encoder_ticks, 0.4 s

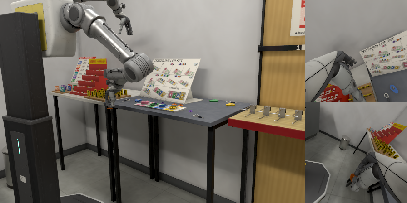R joints -1 55 -52 135 37 -50 -3, 312 -165 881, -9 5 -99, 41 91 1, 0, tips 18 41 122, 19 62 124, 7 49 68, -11 47 60. L joints 114 37 -89 78 -95 72 -112, 674 -41 1347, 0 0 -100, -100 0 0, 104, tips 9 10 133, 25 -112 135, 7 -113 135, -11 -113 131. Torso joints 892. Base. Camera -803 -1137 1196, 84 50 -19, 51 -86 -3
2032,2671,1456,3583,2463,1485,2014,0,18,41,122,19,62,124,7,49,68,-11,47,60,3349,2466,1033,2931,970,2866,770,104,9,10,133,25,-112,135,7,-113,135,-11,-113,131,892,0,0,2048

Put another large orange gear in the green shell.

2034,2801,1527,3587,2591,1563,2008,0,17,46,120,20,57,121,7,49,68,-11,47,61,3349,2466,1033,2932,970,2866,770,104,9,10,133,25,-112,135,7,-113,135,-11,-113,131,892,0,0,2048
